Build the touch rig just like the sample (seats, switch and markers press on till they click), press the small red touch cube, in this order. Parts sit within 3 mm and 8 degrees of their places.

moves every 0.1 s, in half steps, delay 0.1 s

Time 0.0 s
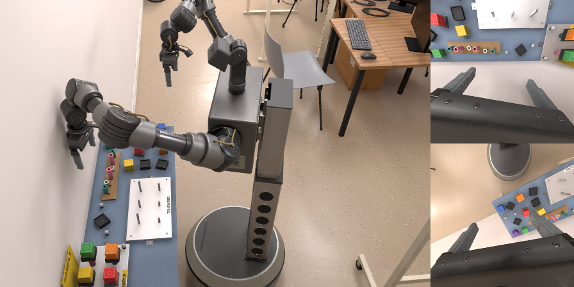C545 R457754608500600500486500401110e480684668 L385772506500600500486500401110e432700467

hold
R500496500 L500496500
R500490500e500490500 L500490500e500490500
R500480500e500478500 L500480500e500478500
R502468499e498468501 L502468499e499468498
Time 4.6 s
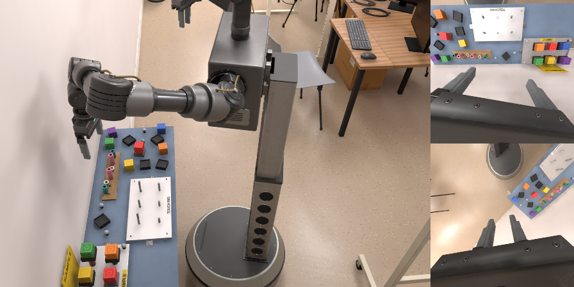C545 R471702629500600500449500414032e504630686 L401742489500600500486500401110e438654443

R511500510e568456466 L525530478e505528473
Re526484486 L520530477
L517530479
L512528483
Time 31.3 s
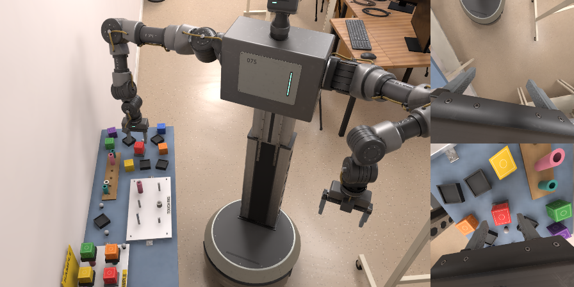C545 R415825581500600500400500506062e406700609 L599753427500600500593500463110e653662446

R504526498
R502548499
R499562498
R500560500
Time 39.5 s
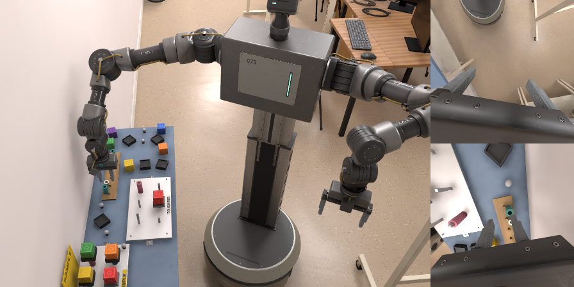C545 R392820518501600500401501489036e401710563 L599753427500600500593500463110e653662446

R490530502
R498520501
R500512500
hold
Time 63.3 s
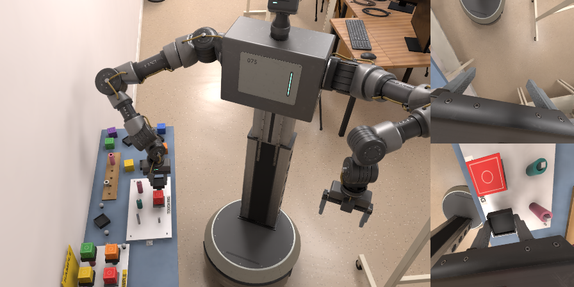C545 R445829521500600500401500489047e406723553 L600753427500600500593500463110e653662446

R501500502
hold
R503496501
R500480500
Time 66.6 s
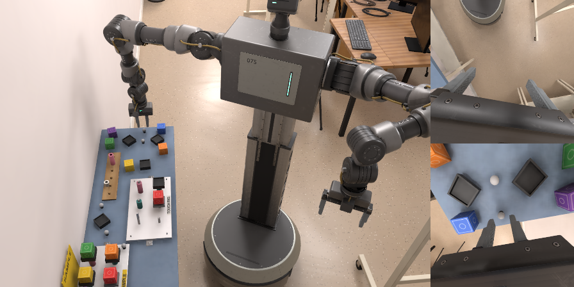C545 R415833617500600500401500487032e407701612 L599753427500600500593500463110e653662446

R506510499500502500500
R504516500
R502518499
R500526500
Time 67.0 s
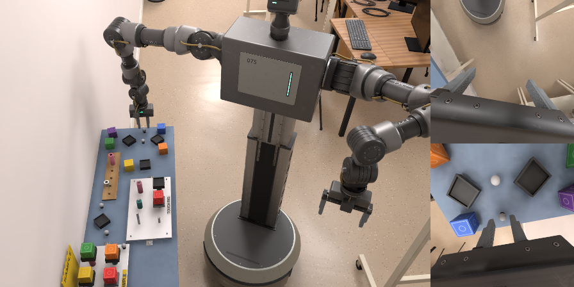C545 R416835617500600500401500488032e407703611 L599753427500600500593500463110e653662446

R500532500
R500528500
R500518500
hold
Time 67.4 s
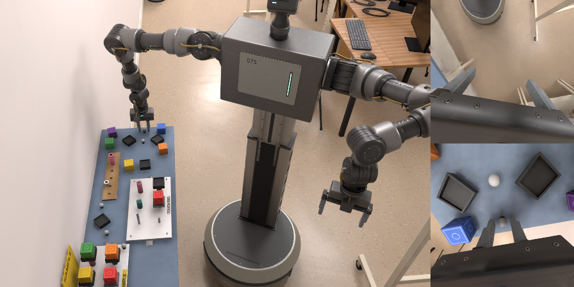C545 R416841617500600500401500488032e406709608 L599753427500600500593500463110e653662446

hold
hold
R500500500500500500468
hold
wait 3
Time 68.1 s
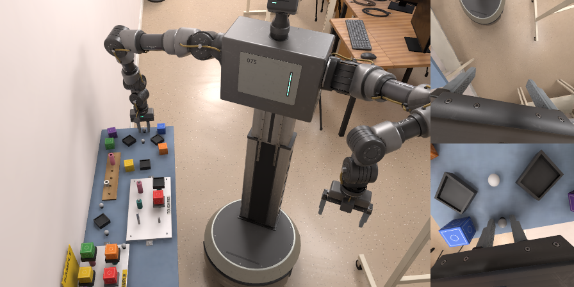C545 R416841617500600500401500488032e406710607 L599753427500600500593500463110e653662446

hold
hold
hold
R502490499
R504474494
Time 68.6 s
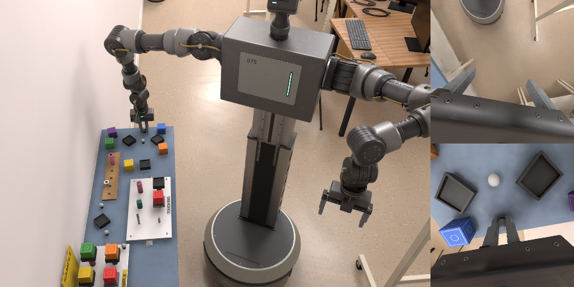C545 R416841617500600500401500488016e406710607 L599753427500600500593500463110e653662446

R510460478
R521458451
R533462428
R540468409
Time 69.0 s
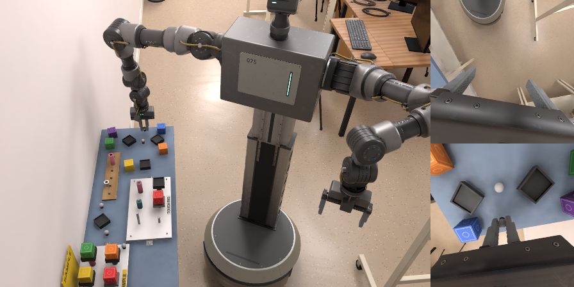C545 R418835612500600500401500488016e406703610 L599753427500600500593500463110e653662446

R542476404
R542480401
R542486401
R544490400
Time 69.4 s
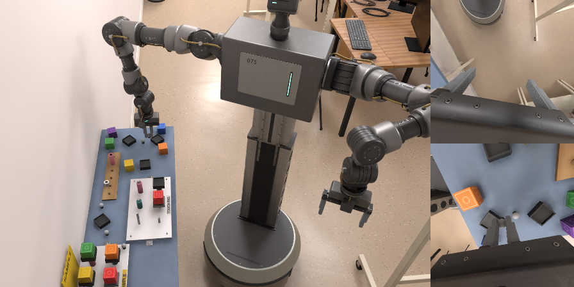C545 R427829593500600500401500488016e406701610 L599753427500600500593500463110e653662446

R544492400
R543492398
R543496398
R543498398
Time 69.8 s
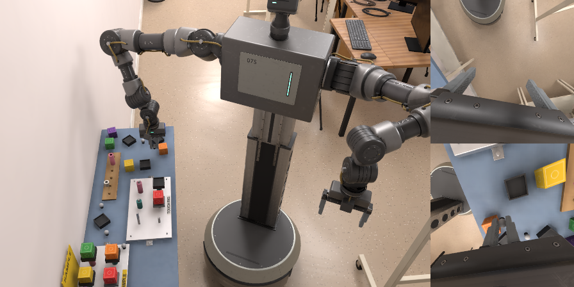C545 R436827572500600500401500488016e404709601 L599753427500600500593500463110e653662446

R544502400
R542504401
R541508406
R536512420
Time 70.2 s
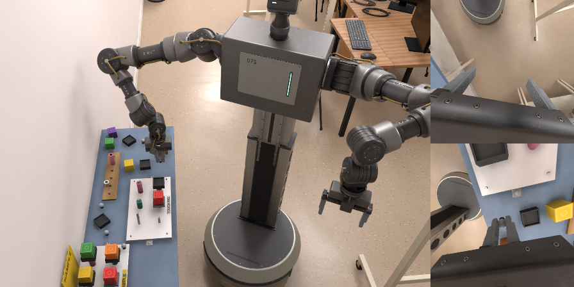C545 R445827551500600500401500488016e403721582 L599753427500600500593500463110e653662446

R528516441
R518522463
R509524481
R504520494
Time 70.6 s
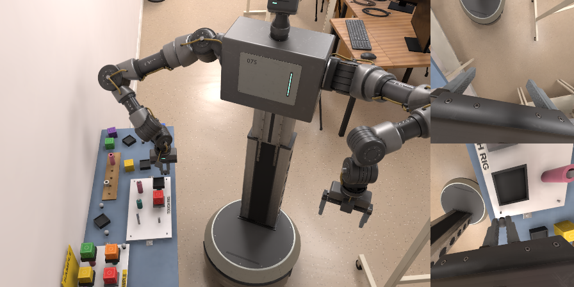C545 R451830537500600500401500488016e406729567 L600753427500600500593500463110e653662446

R500512500
R501508502
hold
hold
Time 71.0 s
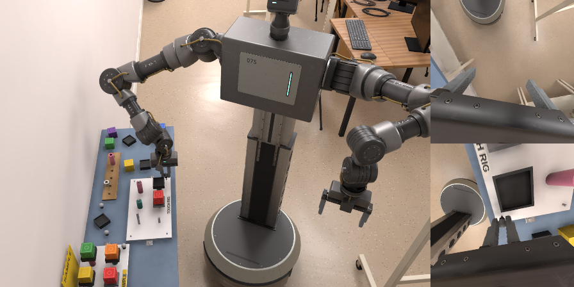C545 R451834536500600500401500488016e407731567 L599753427500600500593500463110e653662446

hold
R500504500
R499510503
R501512502
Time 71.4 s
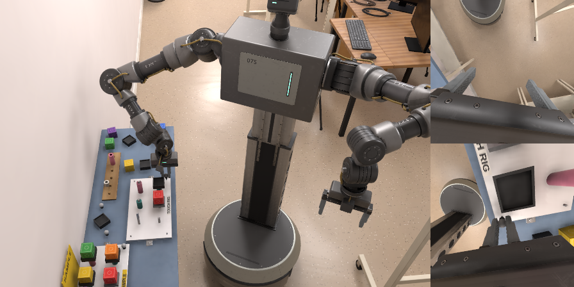C545 R451834536500600500401500488016e407731567 L599753427500600500593500463110e653662446

R500510500
R500510500
R500510500
R500510500
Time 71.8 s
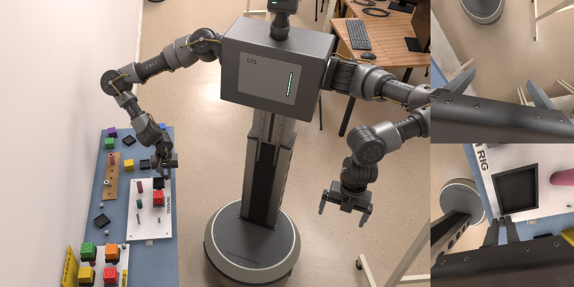C545 R451837537500600500401500488016e408732567 L599753427500600500593500463110e653662446

R500510500
R500508500
R500506500
hold
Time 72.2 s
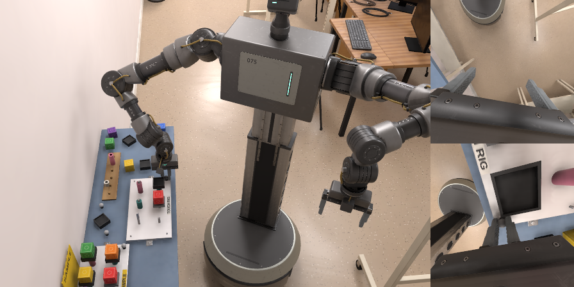C545 R451838537500600500401500488016e408733567 L600753427500600500593500463110e653662446

hold
R500504500
R500502500500500500514
R500500500
hold
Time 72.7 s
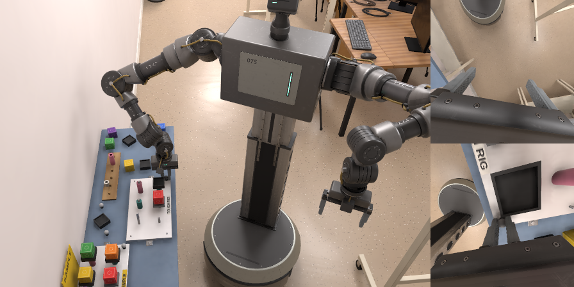C545 R451838537500600500401500488016e408733567 L600753427500600500593500463110e653662446

hold
R500496500
R500480500
R500462504
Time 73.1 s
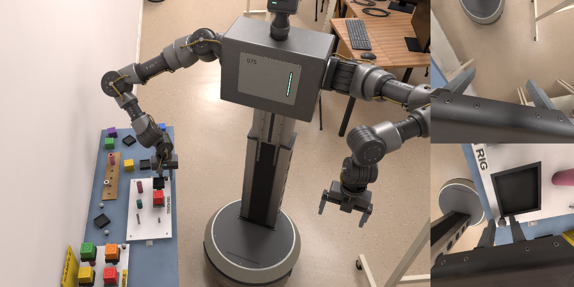C545 R451838537500600500401500488030e408733567 L599753427500600500593500463110e653662446

R497448521500498500500
R492444545500496500500
R486454575500494500500
R483468596500494500524
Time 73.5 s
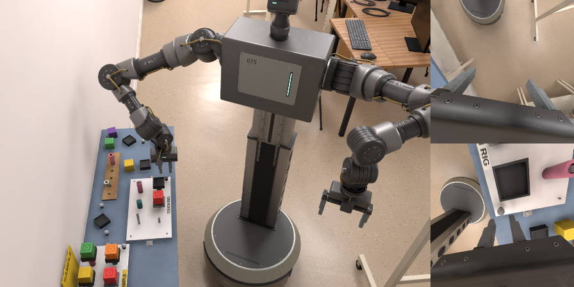C545 R451830539500600500401500487030e405727571 L599753427500600500593500463110e653662446

R481482606500494500500
R480490609500492500500
R480496609500492500500
R480502604500494500500
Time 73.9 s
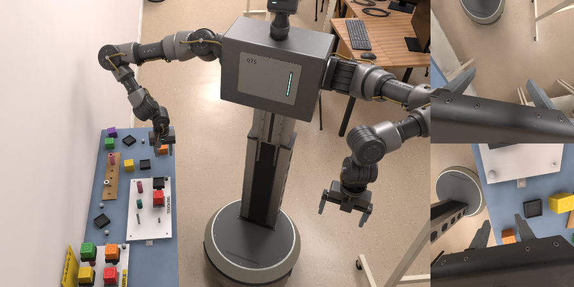C545 R447823562500600500402500482054e403716592 L599753427500600500593500463110e653662446

R484508589500494500500
R488514569
R492520541499496498500
R496524520
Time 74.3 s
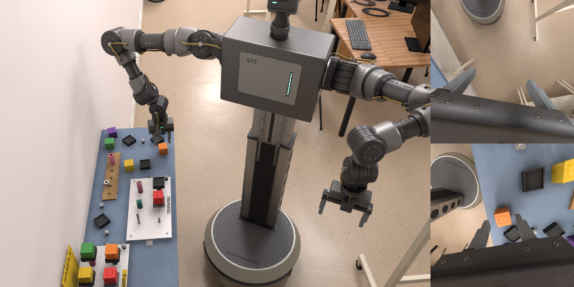C545 R443825581499600500403499478054e405708605 L600753427500600500593500463110e653662446

R500520504500500500500
R501512502
hold
hold
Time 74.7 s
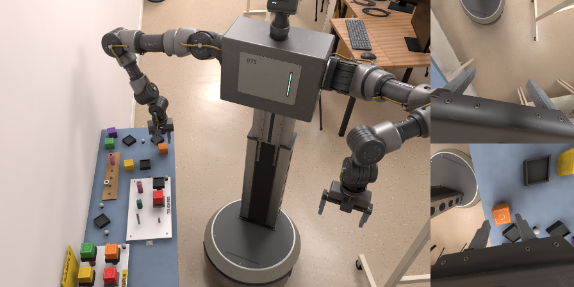C545 R443829583500600500403500477054e405710605 L599753427500600500593500463110e653662446

R500500500
hold
hold
R501512497
R501526497
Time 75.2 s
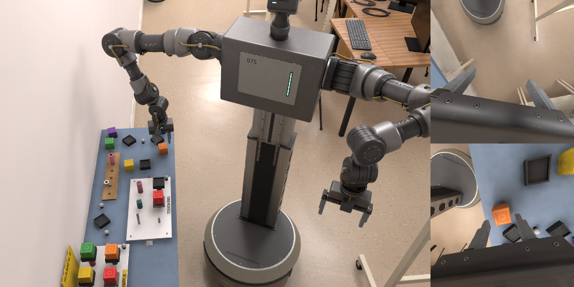C545 R443829583500600500403500477054e405710604 L599753427500600500593500463110e653662446

R502538499
R502542499
R500534500
R500522500
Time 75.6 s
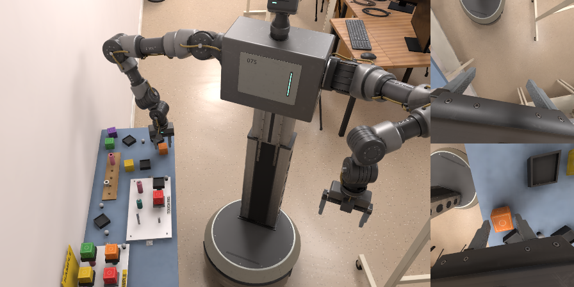C545 R443836583500600500403500477054e406716602 L599753427500600500593500463110e653662446

R500510500
hold
hold
R500500500499500498460
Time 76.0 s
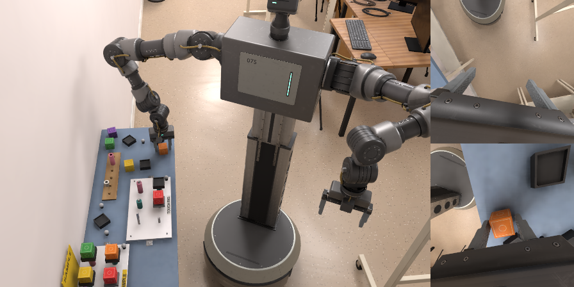C545 R443839583500600500403500477054e406718601 L599753427500600500593500463110e653662446

R498500501499500498460
R498500501500500500460
R500500500500500500460
R502500499500500500460
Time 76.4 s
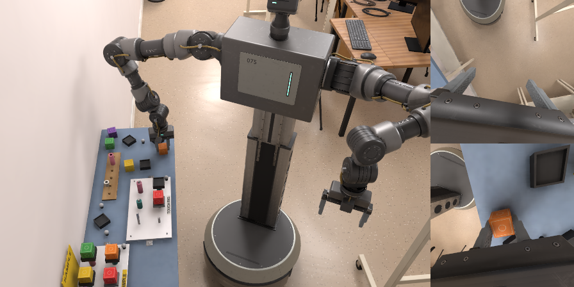C545 R443839583500600500403500477040e406718601 L599753427500600500593500463110e653662446

hold
R500496500
R500482500
R501466497
R501448484500502500500
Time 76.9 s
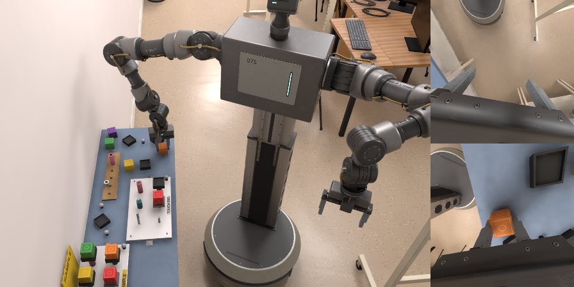C545 R443838583500600500403500477039e406717601 L599753427500600500593500463110e653662446

R502434466502502499500
R503432444504502498500
R503440426504504498500
R504450417504506498500
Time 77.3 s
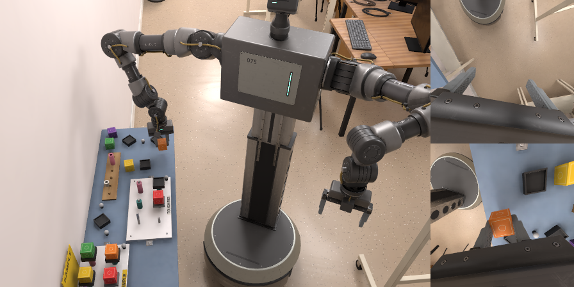C545 R443825576501600500402501478039e405710602 L600753427500600500593500463110e653662446

R503458411505506497500e487520433
R503466406505504497500e486524418
R501472402505504497500
R504478403504506498500
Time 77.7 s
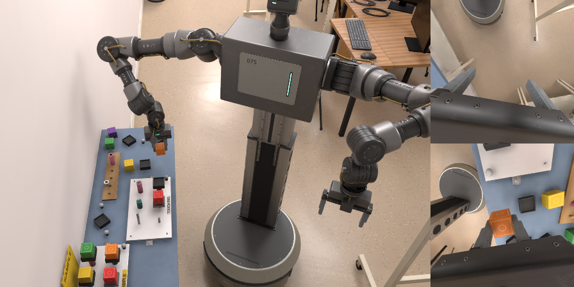C545 R444816558503600503402503482039e402712591 L599753427500600500593500463110e653662446

R503482402504506498500
R505488401504504498500
R504494403505504497500
R504502414504504498500
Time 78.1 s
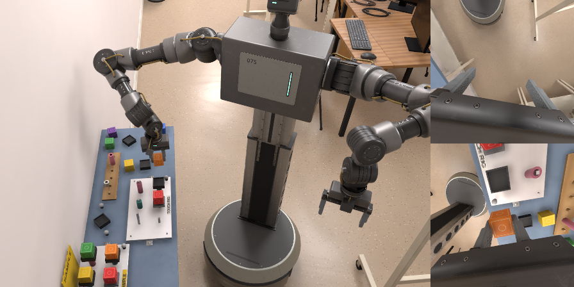C545 R445812538505600505401506486039e402717573 L599753427500600500593500463110e653662446

R504508428502504499500
R502516453
R502522475500502500500
R501522493e505506487
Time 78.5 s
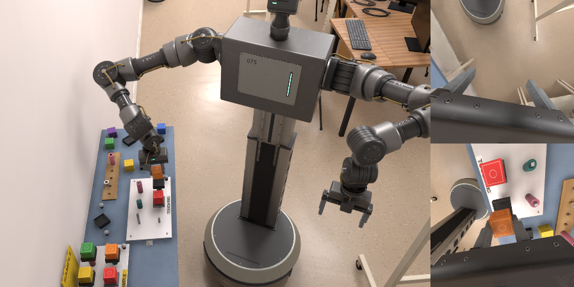C545 R445814522506600508401507489039e405721559 L599753427500600500593500463110e653662446

R499516498
R500508500
R502506499
hold
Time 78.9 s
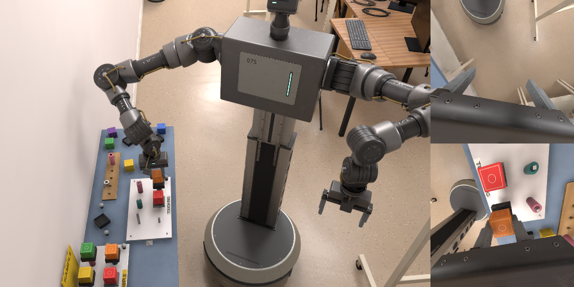C545 R445817521506600507401507489039e405722557 L599753427500600500593500463110e653662446

hold
hold
R499506503
R497512503502500499500
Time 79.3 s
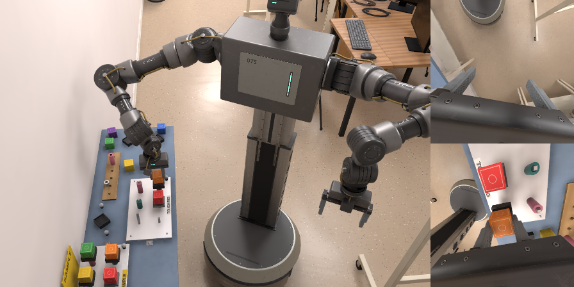C545 R445818521506600507401507489039e405722557 L599753427500600500593500463110e653662446

R499514503
R500512500
R498508496498500501500
R496504495496500502500
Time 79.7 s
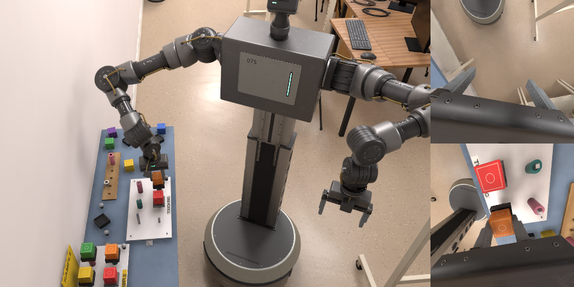C545 R445821521506599508401507489039e406724557 L599753427500600500593500463110e653662446

R497502497494500505500
R498504501491500509500
R501508502489500509500
R502510504492500506500
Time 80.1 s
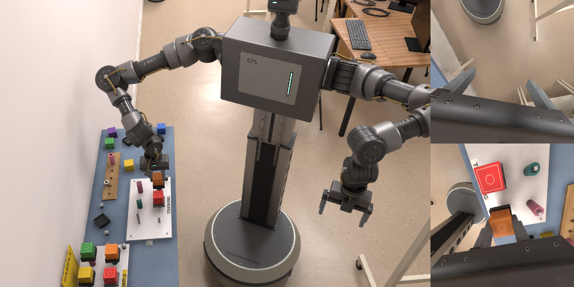C545 R445821521502600503401503489039e406724558 L600753427500600500593500463110e653662446

hold
hold
R501500502500500500500
hold
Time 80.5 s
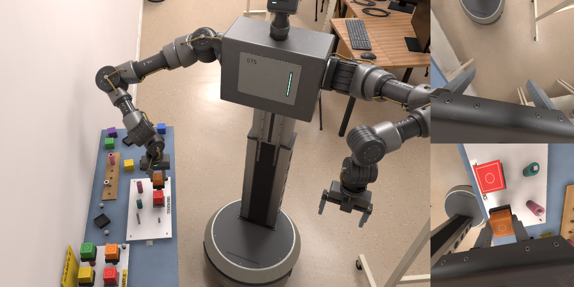C545 R445822521500600500401500489039e406725559 L599753427500600500593500463110e653662446

hold
R500500500500500500514
R500500500500500500513
hold
hold
